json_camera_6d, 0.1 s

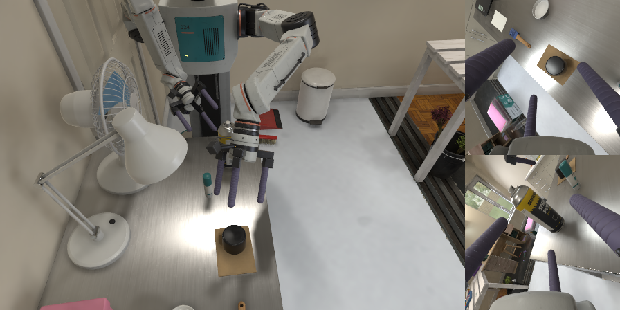R -90 -114 1086, 54 71 -45, -84 40 -36, 116. L 9 104 783, -15 99 8, -75 -16 64, 116. Camera 1694, -2 -69 -73
{"right": {"position": [-0.090, -0.114, 1.086], "rotation": [0.079, -0.571, -0.817, -0.839, 0.405, -0.364], "gripper": 0.116}, "left": {"position": [0.009, 0.104, 0.783], "rotation": [-0.645, -0.035, -0.763, -0.750, -0.164, 0.641], "gripper": 0.116}}

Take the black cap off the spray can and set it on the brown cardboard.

{"right": {"position": [-0.090, -0.114, 1.085], "rotation": [0.078, -0.571, -0.817, -0.839, 0.405, -0.364], "gripper": 0.116}, "left": {"position": [0.010, 0.102, 0.781], "rotation": [-0.646, -0.033, -0.763, -0.749, -0.167, 0.642], "gripper": 0.116}}
